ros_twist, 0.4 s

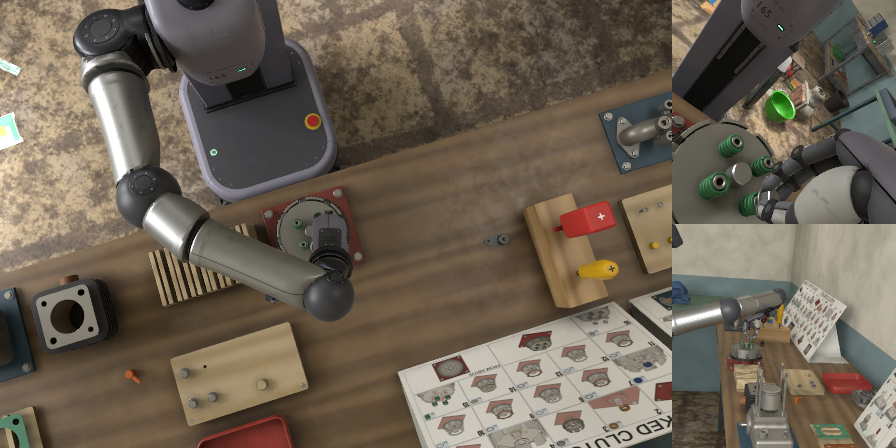R 456 71 124, 0 0 -100, -95 32 0, 6, tips 12 31 105, 20 49 105, 5 51 106, -8 36 49. Base. Camera 548 61 1122, -11 3 -99, 31 95 0

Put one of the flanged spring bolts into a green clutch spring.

twist: {linear: {x: 0.001, y: 0.000, z: -0.009}, angular: {x: 0.00, y: 0.00, z: 0.00}}
gripper: {position: 0.000}
thumb: {thumb_x: 0.000, thumb_y: 0.000, thumb_z: 0.000}
index: {index_x: 0.000, index_y: 0.000, index_z: 0.000}
middle: {middle_x: 0.000, middle_y: 0.000, middle_z: 0.000}
ring: {ring_x: 0.000, ring_y: 0.000, ring_z: 0.000}
cmd_vel: {linear: {x: 0.000, y: 0.000}, angular: {z: 0.000}}
